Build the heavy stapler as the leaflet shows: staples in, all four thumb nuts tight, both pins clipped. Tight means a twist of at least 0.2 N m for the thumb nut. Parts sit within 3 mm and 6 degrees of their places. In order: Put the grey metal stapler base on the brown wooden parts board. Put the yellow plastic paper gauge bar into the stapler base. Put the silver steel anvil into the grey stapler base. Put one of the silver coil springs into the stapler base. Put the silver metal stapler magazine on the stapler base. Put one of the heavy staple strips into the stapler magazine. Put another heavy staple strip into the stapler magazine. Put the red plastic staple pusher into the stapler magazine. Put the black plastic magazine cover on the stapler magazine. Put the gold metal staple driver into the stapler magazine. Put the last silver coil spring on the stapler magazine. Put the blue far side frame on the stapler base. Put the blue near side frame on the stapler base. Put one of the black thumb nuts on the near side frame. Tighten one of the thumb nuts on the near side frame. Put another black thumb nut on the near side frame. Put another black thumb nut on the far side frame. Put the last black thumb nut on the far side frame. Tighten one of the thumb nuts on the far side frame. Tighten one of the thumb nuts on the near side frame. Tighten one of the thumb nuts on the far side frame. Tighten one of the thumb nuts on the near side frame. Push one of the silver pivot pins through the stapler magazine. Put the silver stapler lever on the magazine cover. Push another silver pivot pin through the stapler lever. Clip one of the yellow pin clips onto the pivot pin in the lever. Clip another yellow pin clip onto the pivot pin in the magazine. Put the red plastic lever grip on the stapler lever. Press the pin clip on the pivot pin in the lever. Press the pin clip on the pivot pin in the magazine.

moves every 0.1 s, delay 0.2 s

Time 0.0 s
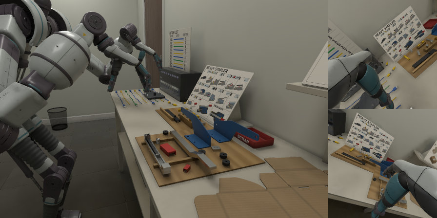C517 R468538457500600500599500514119t521487652i530630654m506630655e386551380 L480534585500600500401500486119t521514652i530370654m506370654e395552648

hold
Lt500502500i500497499m500499500
Lt500510496i500488494m500493496
Lt499519490i500478486m500483489
Lt501524485i500474480m500479486
Lt499522483m500479484
Lt501513488i500490490m500489490
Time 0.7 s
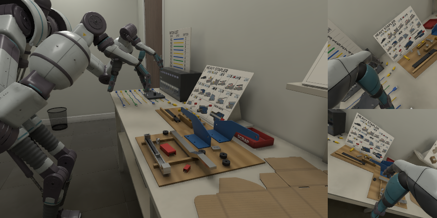C517 R468538457500600500599500514119t521487652i530630654m506630655e386551380 L480534585500600500401500486119t521527646i530356647m506359648e395552648

Lt503507492i500495494m500491491
Lt500502496i500498497
Lt499500499i500501500m500499499
L500501503t498496503i500507506m500506506
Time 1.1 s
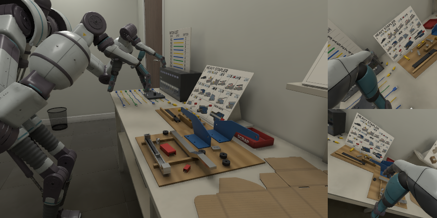C517 R468538457500600500599500514119t521487652i530630654m506630655e386551380 L480534585500600500401500486119t523544631i530341632m506342634e395552648

L500503508500499500500t500493507i500510509m500510509e493494511
L500508517500498500500t500490510i500511511m500511510e483486524
L500512528500498500500t500490508i500504504m500505504
L500516537500497500500t500495504i500505504m500504503
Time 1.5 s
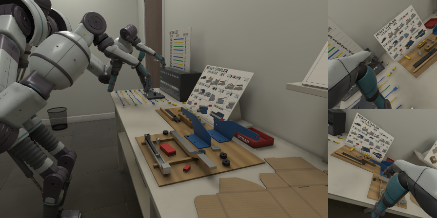C517 R468538457500600500599500514119t521487652i530630654m506630655e386551380 L480535587500600500401500485119t521540635i530348638m506348639e394551650

L499518541499496500500e464497522
L499519541500496500500
L499518542500496499500t500499501
L499518542500496499500
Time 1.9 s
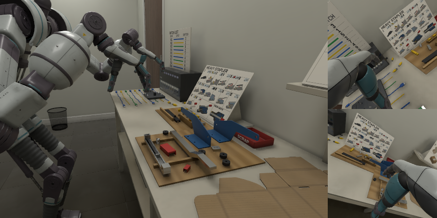C517 R468538457500600500599500514119t521487652i530630654m506630655e385551380 L480541601500600500402500481119t522533641i530354643m506353643e383548660

L499517542500496500500
L499517541500496500500t500499500
L500518541500496500500t500501499i500502501m500501501
L500519541500496500500t500497501i500504502m500503501
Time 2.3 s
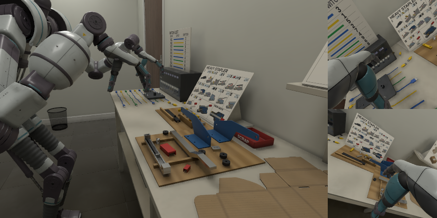C517 R468538457500600500599500514119t521487652i530630654m506630655e385551380 L480548618500600500403500476119t522531642i530354643m506353644e369546667

L500518541500497499500t500499500i500499500m500500501
L499517540501497499500i500498499m500499500
L499516538501496500500
L499513531
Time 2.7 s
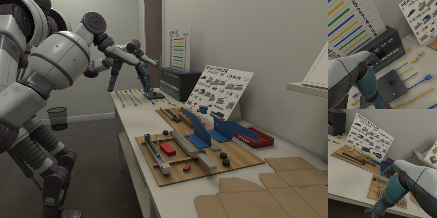C517 R468538457500600500599500514119t521487652i530630654m506630655e385551380 L480556635500600499404500471119t522529642i530356644m506355645e358543671

L500509521500498500500
L500505512
hold
hold
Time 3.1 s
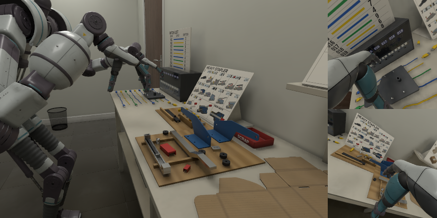C517 R468538457500600500599500514119t521487652i530630654m506630655e385551380 L480561646499600499405499468119t522529642i530354643m506354644e352541674

hold
hold
L500505500
L501511501
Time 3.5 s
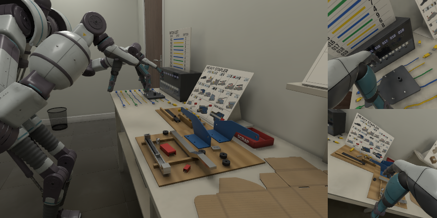C517 R468538457500600500599500514119t521487652i530630654m506630655e386551380 L480561647500600500405500467119t522529642i530354643m506353644e351541674

L502521503
L504529505
L504538505
L504539504
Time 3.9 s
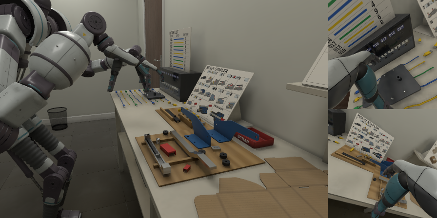C517 R468538457500600500599500514119t521487652i530630654m506630655e386551380 L481567648499600500405499468119t522530642i530354643m506353644e350542673

L502533503
L501522502
L500517501
L500516500
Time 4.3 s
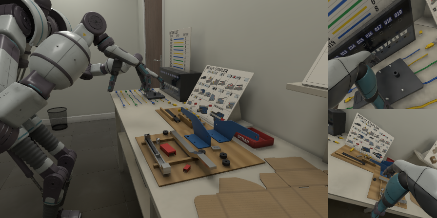C517 R468538457500600500599500514119t521487652i530630654m506630655e386551380 L482581649499600499405499467119t522530642i530354643m506353644e348547670

L500515500e497503498
L500513500
L500509500
L500506500
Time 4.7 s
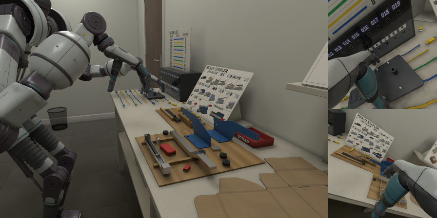C517 R468538457500600500599500514119t521487652i530630654m506630655e386551380 L482587649499600500405499467119t522530642i530354643m506353644e347549669

hold
hold
hold
Lt499499501i500502501m500502501
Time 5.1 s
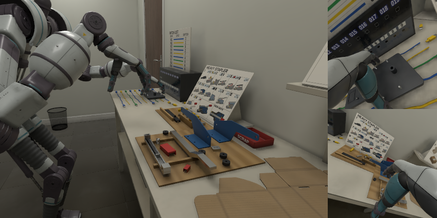C517 R468538457500600500599500514119t521487652i530630654m506630655e386551380 L482589649500600500405500467119t522530642i530354643m506353644e346550668

Lt499495504i500505504m500506504
Lt500495503
Li500505504m500505504
Li500507504m500505504
Lt500499501i500507504m500505503
Lt500499501i500506503m500506503
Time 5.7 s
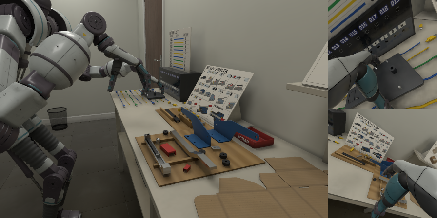C517 R468538457500600500599500514119t521487652i530630654m506630655e386551380 L482589649500600500405500467119t522525645i530359647m506359648e346550668

Lt500498502i500501500m500506503
Lt500497502m500501500
Lt500496503
Lt500494503i500499500
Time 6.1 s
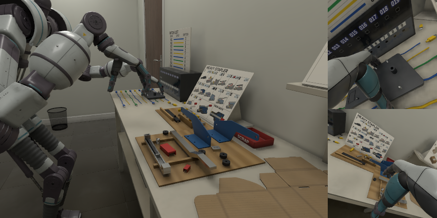C517 R468538457500600500599500514119t521487652i530630654m506630655e386551380 L482589649500600500405500467119t522523647i530364650m506364652e346550668

Lt500494503i500499500
Lt500494503
Lt500495502i500505502m500503501
Lt500481503i500514504m500508501
